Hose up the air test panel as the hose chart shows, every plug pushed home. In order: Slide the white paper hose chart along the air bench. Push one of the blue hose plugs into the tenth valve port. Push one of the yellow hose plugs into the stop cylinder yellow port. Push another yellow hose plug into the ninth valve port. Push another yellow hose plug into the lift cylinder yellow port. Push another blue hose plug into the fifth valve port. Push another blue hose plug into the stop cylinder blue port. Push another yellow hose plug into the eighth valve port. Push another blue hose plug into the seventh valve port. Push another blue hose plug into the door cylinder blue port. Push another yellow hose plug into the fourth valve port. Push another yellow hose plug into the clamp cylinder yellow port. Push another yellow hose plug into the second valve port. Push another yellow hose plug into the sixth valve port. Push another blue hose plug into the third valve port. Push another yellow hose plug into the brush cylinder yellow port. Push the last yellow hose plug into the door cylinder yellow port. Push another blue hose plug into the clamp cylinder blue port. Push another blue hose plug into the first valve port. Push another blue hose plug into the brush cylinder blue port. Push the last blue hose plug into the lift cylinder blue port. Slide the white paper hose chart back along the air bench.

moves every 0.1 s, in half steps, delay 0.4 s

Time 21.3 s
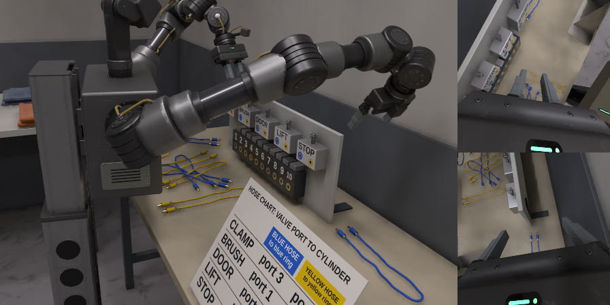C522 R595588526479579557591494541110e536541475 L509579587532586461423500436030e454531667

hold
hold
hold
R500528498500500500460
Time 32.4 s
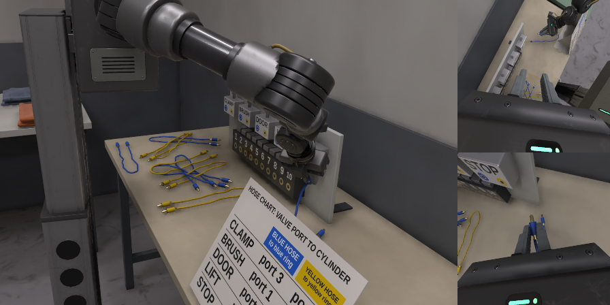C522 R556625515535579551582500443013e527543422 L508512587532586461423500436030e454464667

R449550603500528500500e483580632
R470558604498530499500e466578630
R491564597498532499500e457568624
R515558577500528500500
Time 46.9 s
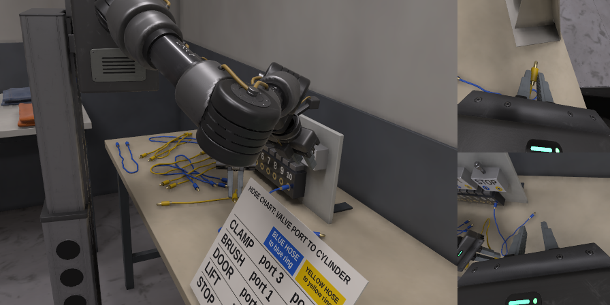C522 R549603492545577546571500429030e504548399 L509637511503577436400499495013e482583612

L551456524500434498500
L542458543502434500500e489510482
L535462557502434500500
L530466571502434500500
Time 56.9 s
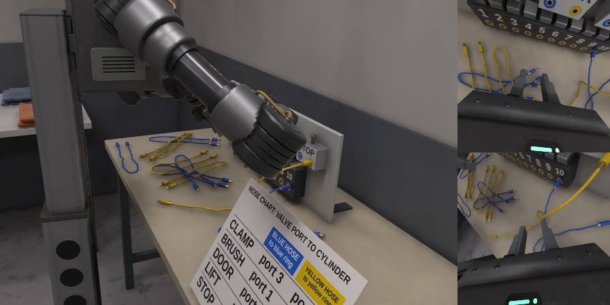C522 R516626537496575566596521481030e518565426 L494625607545587522543500410030e413597646

R371544544511434493500e518498630
R385544526510436491500e510492625
R402544514510440489500e502488617
R420542503510444489500e496484608
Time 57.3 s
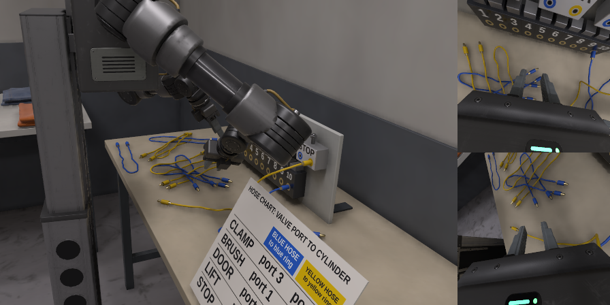C522 R485637558463570561593522530030e526571454 L494625607545587522543500410030e413597646

R439538496510450489500e493480597
R455534493509456487500e492478584
R469528491508462490500e491480570
R479524491506468492500e489484556
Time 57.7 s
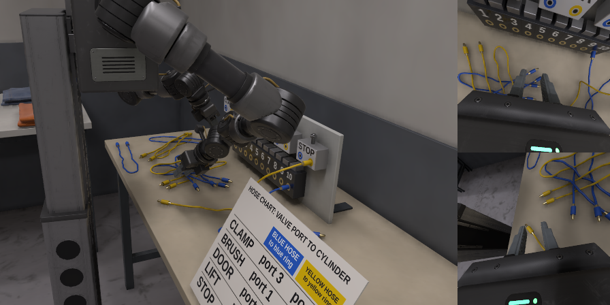C522 R462646564443569544569512571030e528570481 L494625607545587522543500410030e413597646

R488518493504476493500e490486544
R494512493503486495500e495490528
R497504497501494498500e497496513
R500500498500498498500e499500504
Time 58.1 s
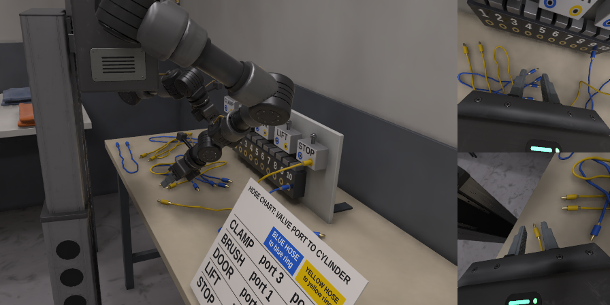C522 R453654562436571529544503590030e526566500 L494625607545587522543500410030e413597646

hold
hold
hold
R501528504500498500500e482528494
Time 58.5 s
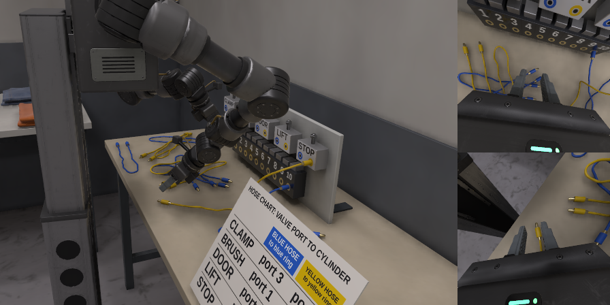C522 R451656561436573524535500594030e525564506 L494625607545587522543500410030e413597646

R502556508500496500500e465552492
R501562504e461556491
R500552502e467548490
R500536500500500500500e477534491
R500520498e486520493
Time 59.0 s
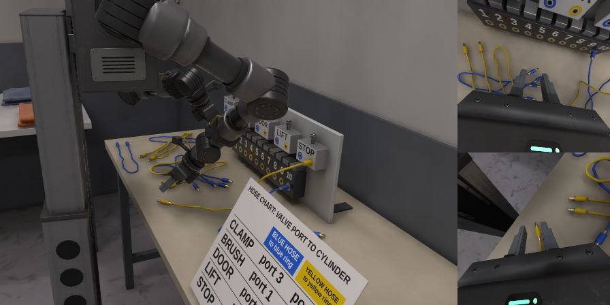C522 R452658562436573524534500594030e523566506 L494625607545587522543500410030e413597646

Re493508498
R500502500
hold
hold
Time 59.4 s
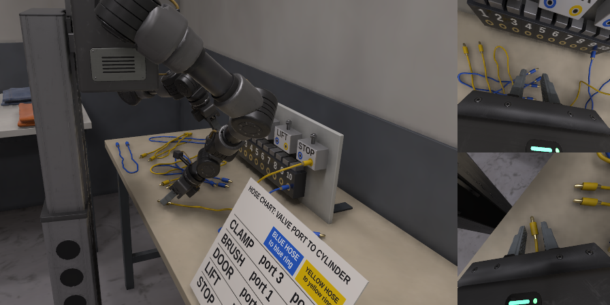C522 R451669562435573522533500594030e516576504 L494625607545587522543500410030e413597646

R500500500500500500470
hold
hold
hold
hold
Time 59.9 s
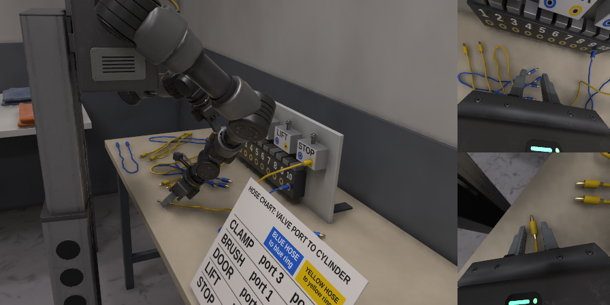C522 R452670562436573523533500594030e515577503 L494625607545587522543500410030e413597646

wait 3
R500472500
R500442500500502500500
R502410501500504500500
R506390501500506500500
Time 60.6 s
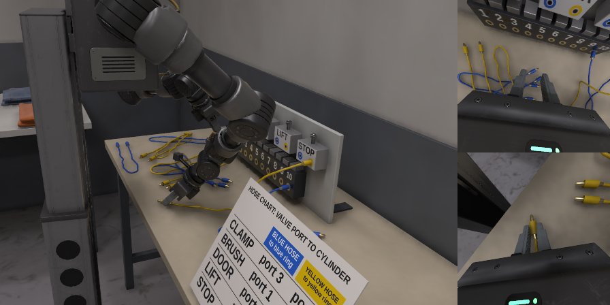C522 R452670562436573523533500594014e515577503 L494625607545587522543500410030e413597646

R509380502500510500500e552438479
R511380501500516502500e550438475
R516382500500524502500
R527382502500534502500
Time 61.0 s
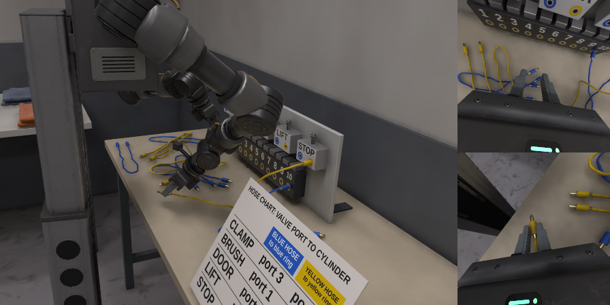C522 R452659562436573524535500594014e521572501 L494625607545587522543500410030e413597646

R544392504500544502500
R561404505500554502500e531450443
R572428509500562502500
R577454510500564500500
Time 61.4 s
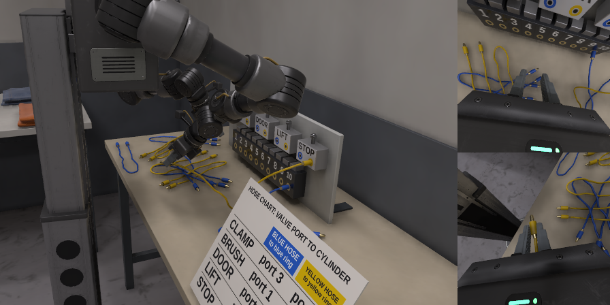C522 R455633563440574532546499589014e532559494 L494626607545587522543500410030e413597646

R579476509500566500500
R580490509500566500500
R580504509500564500500e498512474
R580516509500564500500e494518485
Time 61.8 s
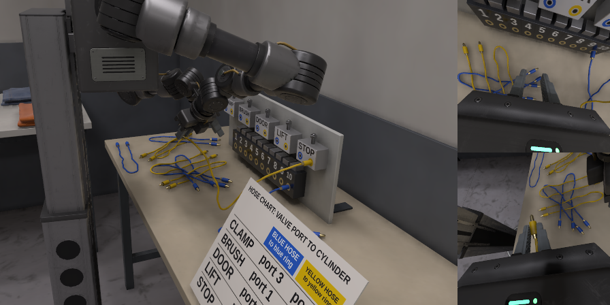C522 R467612564456573552577500564014e539548482 L494625607545586522543500410030e413597646

R580526507500566500500e488528495
R578532506500566498500e487532505
R576540506500566498500e483538516
R576548506500564500500e479542522
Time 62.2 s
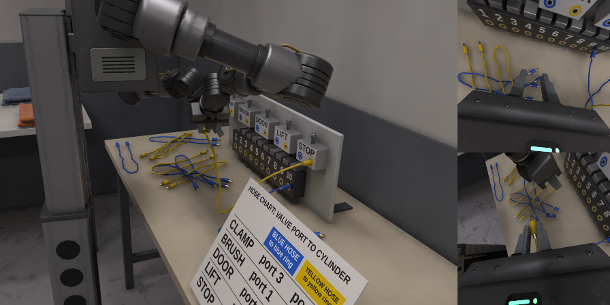C522 R484609565486573567598500521014e539549473 L494625607545586522543500410030e413597646

R574560506500564500500e471554526
R572570507500564498500e464562529
R569584514500562498500e461556541
R566594519498556500500e461548551
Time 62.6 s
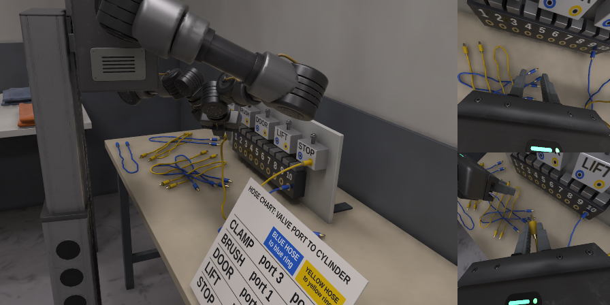C522 R502615567519573565596500472014e537555474 L494625607545587522543500410030e413597646

R565600521498548500500
R563598522500540500500
R557584521500528500500
R548564519500518500500
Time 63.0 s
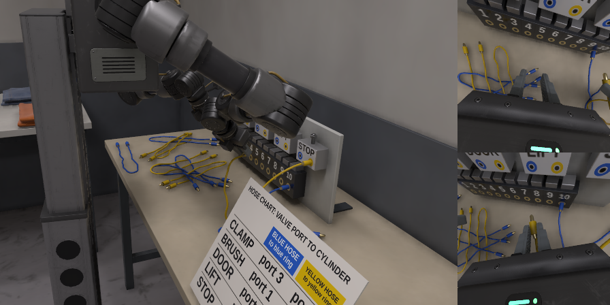C522 R518630569547573549572500430014e530567480 L494625607545587522543500410030e413597646

R537542516500510500500
R526526512500504500500
R512514507
hold
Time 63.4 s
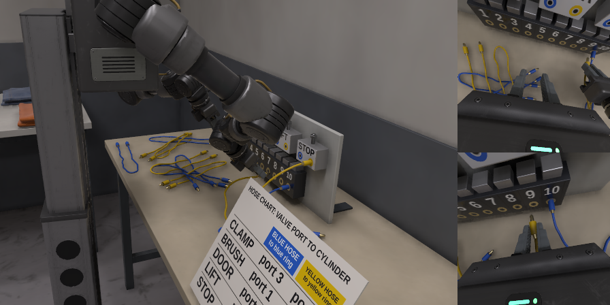C522 R532650574560573532547500412014e522574492 L494625607545587522543500410030e413597646

hold
hold
hold
R502500501
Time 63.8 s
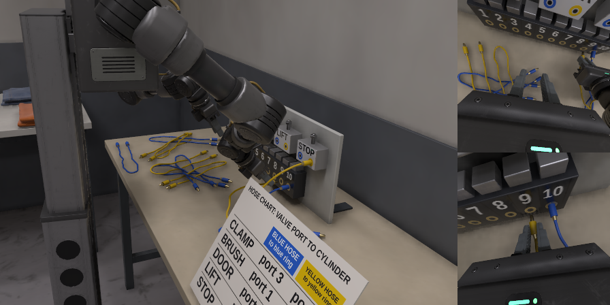C522 R538657576562573529543500410014e519576496 L494625607545587522543500410030e413597646

R505502503
R507502504
R507500504e502494510
R509498504
R509500504
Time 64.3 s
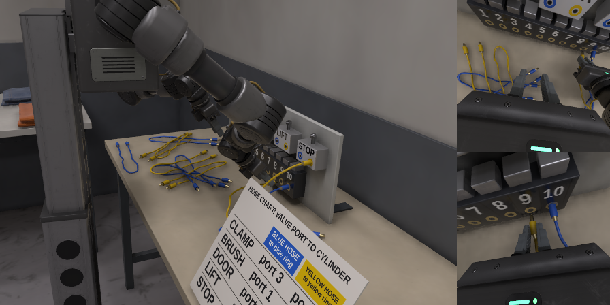C522 R538657576561573529543500410014e519576496 L494625607545587522543500410030e413597646

R509500504
R509500504
R511500503
R512500505
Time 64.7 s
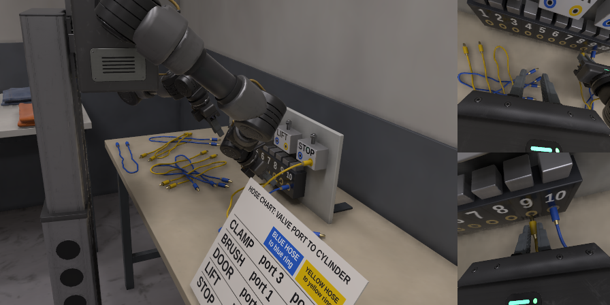C522 R540657577561573529543500410014e520575498 L494625607545587522543500410030e413597646

R514500507
R514500507
R514500507
R514500507
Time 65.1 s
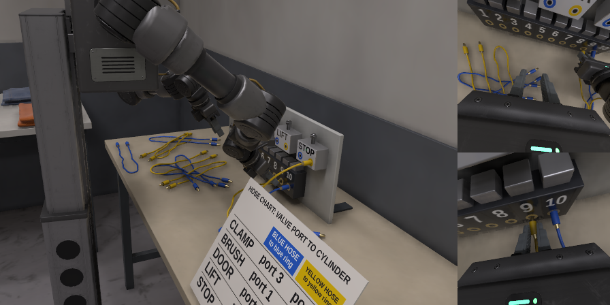C522 R542657578561573529543500410014e519575498 L493625607545586522543500410030e413597646

R516500508
R519500510
R514500507
hold
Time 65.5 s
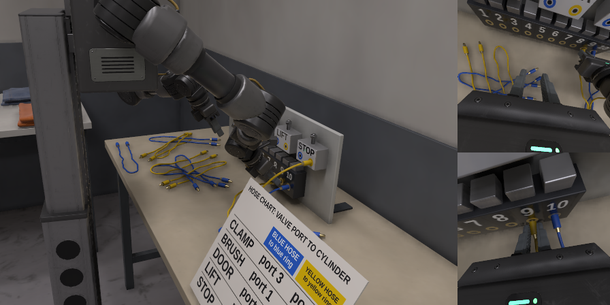C522 R543657579561574529543500410014e519575499 L493625607545586522543500410030e413597646

hold
R505500503
R500500500
hold
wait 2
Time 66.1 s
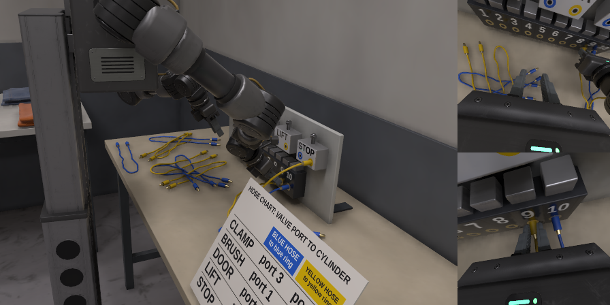C522 R544657579561574529543500410014e519575499 L493625607545586522543500410030e413597646

R500500500500500498516
hold
R500500500500500500500
hold
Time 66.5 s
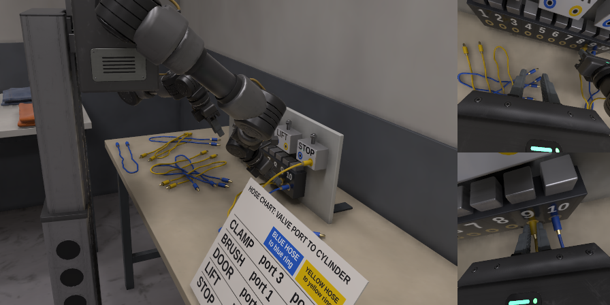C522 R544657579561573529543500410014e519575499 L494625607545587522543500410030e413597646

R497496497
R483482490
R464464480
R444448466e514500457
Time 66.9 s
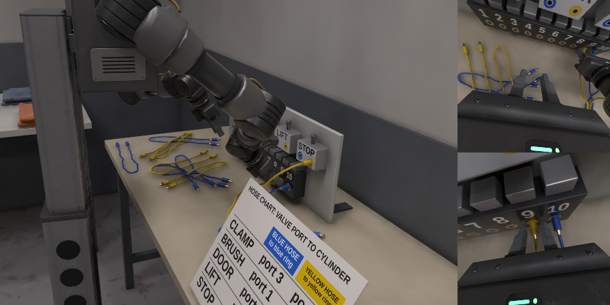C522 R544657579562573529543500410030e519575499 L494625607545587522543500410030e413597646

R428438452
R428440435501500498500
R437450419
R451456401
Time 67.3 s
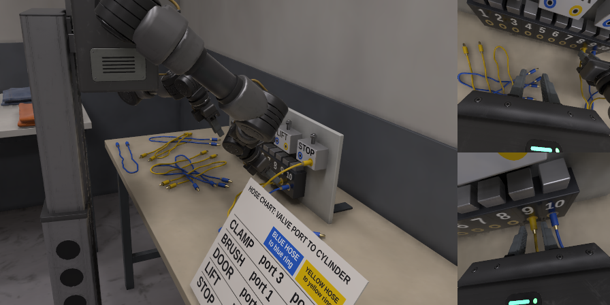C522 R540653577562573529543500410030e521575495 L494626607545587522543500410030e413597646

R464462389500502498500
R473466383
R478470386501500498500
R478470386e531448441
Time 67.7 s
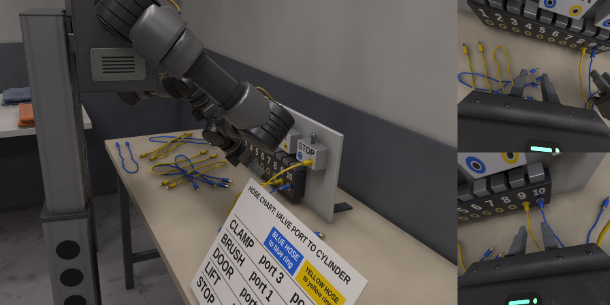C522 R525641563562573530543500410030e522577481 L494625607545586522543500410030e413597646

R478468388e520458439
R482474401498502499500e514464449
R486482419e509472463
R489488441e503484470
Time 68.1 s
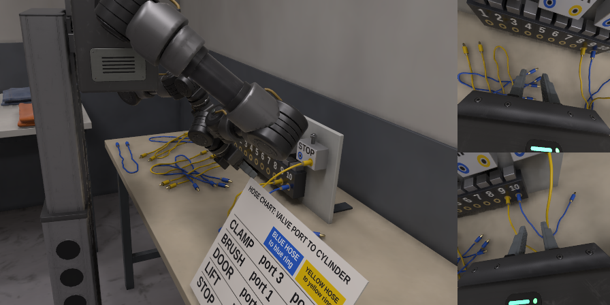C522 R518633539563572531543500410030e528570464 L494625607545586522543500410030e413597646

R494492460500500500500e495498472
R497498480
R499500494
hold
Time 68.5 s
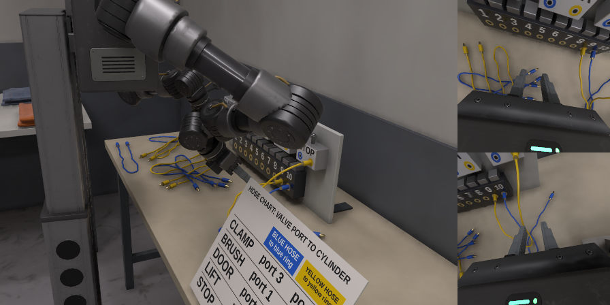C522 R514627518564571530543500410030e532562454 L494625607545586522543500410030e413597646

hold
B496500500
B484500500
B468500502
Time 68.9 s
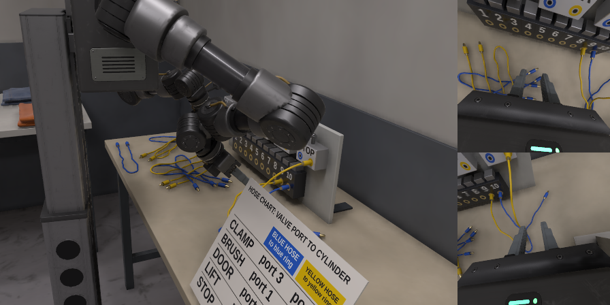C522 R513625513564571531543500410030e531561450 L494625607545586522543500410030e413597646

B456499508
B450499510
B452499508
B460499507
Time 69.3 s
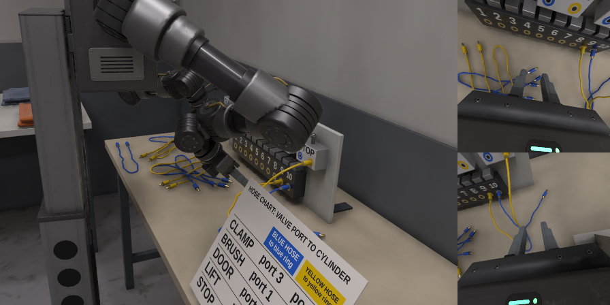C522 R512626511564571529542500409030e527561447 L493626606545587521542500409030e412597645

R511504501 B474498506
hold
hold
hold
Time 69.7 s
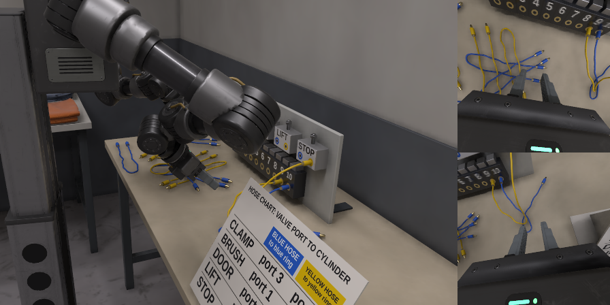C522 R490625506564571530542500409030e508561443 L471625600546586521542500409030e392597640

hold
hold
hold
hold
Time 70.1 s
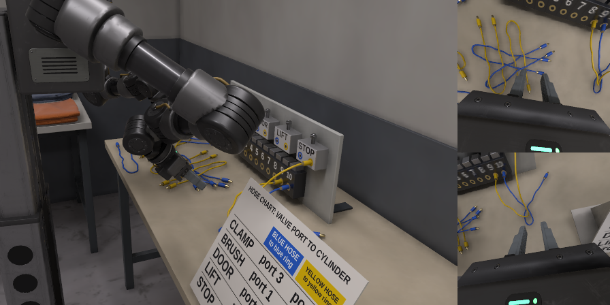C522 R485626506563571530543500410030e503561443 L465626600545587522544500410030e384597639

hold
hold
hold
B500500500
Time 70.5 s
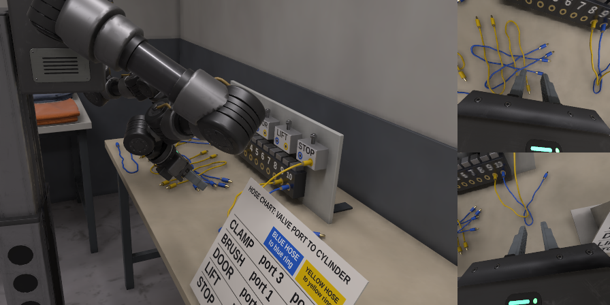C522 R484625505564571530543500410030e502561442 L464625600545586522543500410030e384597638

L504500493501506498500
L520502481503520497500
L536504464507538494500e529496509
L547506447512554491500e546488518
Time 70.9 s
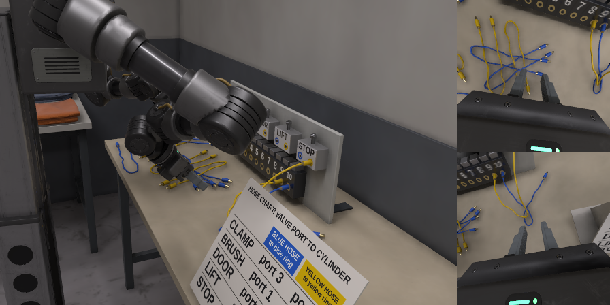C522 R485626505564571530543500410030e502561442 L465626600545587522543500410030e384597639

L551512432516570490500e555484521
L547518416520586491500e561480522
L535526409524598490500e568474524
L515538410525606492500e573466527
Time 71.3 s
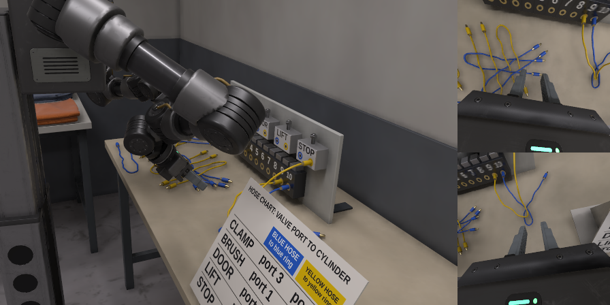C522 R485625505564571530543500410030e502561442 L469626595550585517529502404030e388596639

L492552419528614495500e576458531
L469564442529616499500e577448535
L448572474528612505500e577440535
L432574509528608512500e574434533
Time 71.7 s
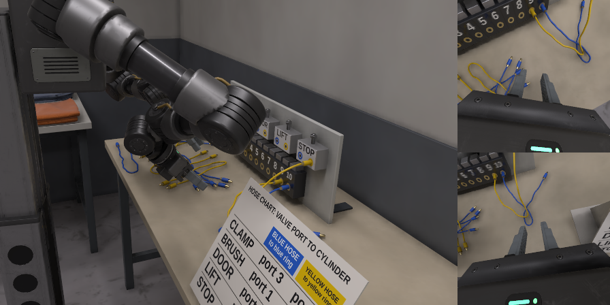C522 R485625505564571530543500410030e502561442 L479629579561579495469517406030e402592644

L424568542525600518500e567432531
L422558569522590523500e558434527
L425544589519578526500e549434525
L431528597515564527500e543438522
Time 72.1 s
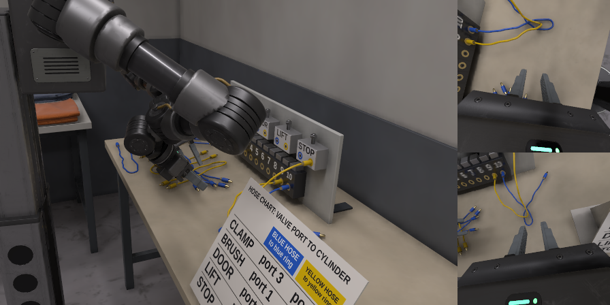C522 R485626505564571530543500410030e502561442 L474643566544583466412533466030e418582651

L441514595513550526500e533446519
L454504581510536522500e526458512
L468498562506524517500e518468508
L481496538505514511500
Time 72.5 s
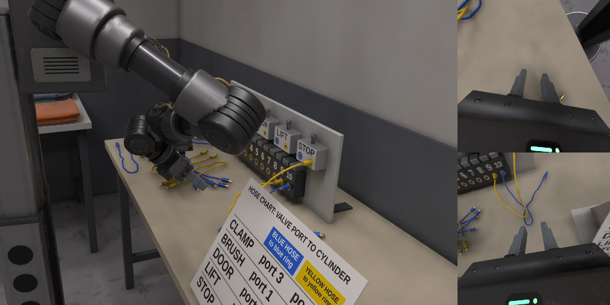C522 R485625505564571530543500410030e502561442 L458655578506593464408519534030e430568657

L492498516
L497500505500502502500
hold
L500500500
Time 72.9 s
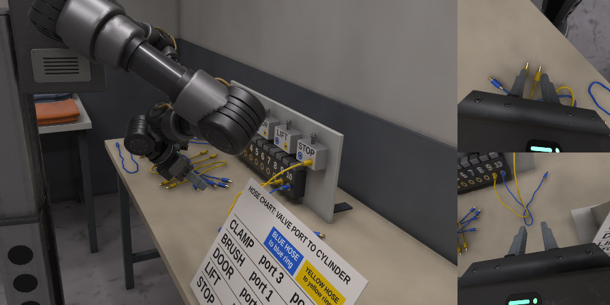C522 R485625505564571530543500410030e502561442 L448657596482594472420503560030e435558660

L500502500500500500503
L500522502
L501548504500502500500
L499562502500502500495
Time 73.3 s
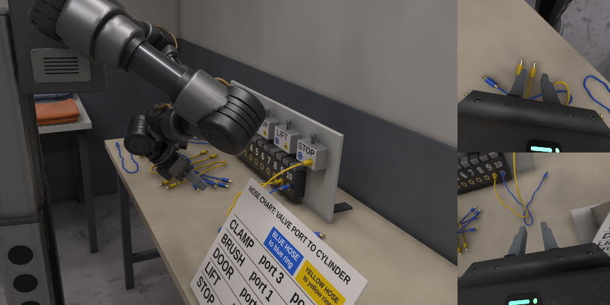C522 R485625505564571530543500410030e502561442 L447657598479594473422500562030e436557661

L500558502
L500540502
L500520500
L500508500
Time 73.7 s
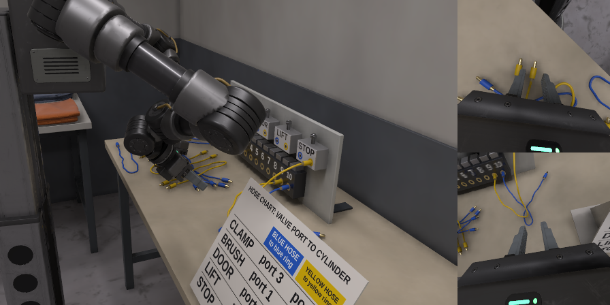C522 R485625505564571530543500410030e502561442 L447664599478594473422500563033e436560659

L500502500500500500473
hold
L502500500
hold
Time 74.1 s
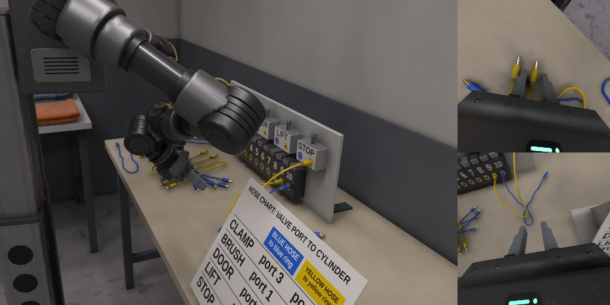C522 R485625505564571530543500410030e502561442 L447671599478594473422500563027e435565655

hold
L501472498
L501440498502498500500
L502408500500496500500e504446532
